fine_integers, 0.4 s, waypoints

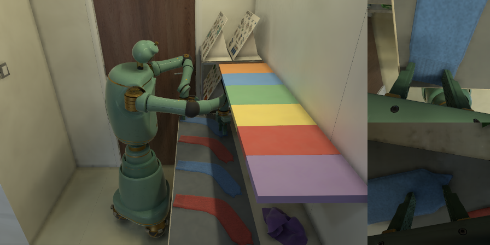R 582 -92 875, -1 0 -100, 37 -93 0, 45. L 339 120 875, 0 0 -100, -20 -98 0, 45. Base. Camera 385 -1572 1767, -3 87 -49, 100 1 -3
58186,-9220,87499,-30844,-5865,88,4479,33878,11991,87456,-31229,3167,31,4501,0,0,0

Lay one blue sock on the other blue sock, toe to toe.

58140,-9236,86711,-30852,-5852,51,4479,33949,11976,86885,-31235,3157,41,4501,3,-2,1
